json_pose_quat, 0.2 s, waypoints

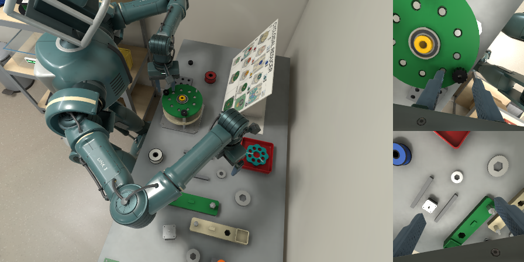R 462 -319 181, 0 0 -100, 54 -84 0, 106. L 285 14 148, 1 0 -100, -100 -3 -1, 44. Base. Camera 330 -622 883, 7 50 -86, 100 -8 3
{"right": {"position": [0.462, -0.319, 0.181], "rotation": [0.001, 0.960, 0.280, -0.001], "gripper": 0.106}, "left": {"position": [0.285, 0.014, 0.148], "rotation": [0.001, -0.719, 0.695, -0.003], "gripper": 0.044}, "base": [0.000, 0.000, 0.000]}

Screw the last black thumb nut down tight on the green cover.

{"left": {"position": [0.295, 0.037, 0.152], "rotation": [0.002, -0.770, 0.638, -0.002]}}
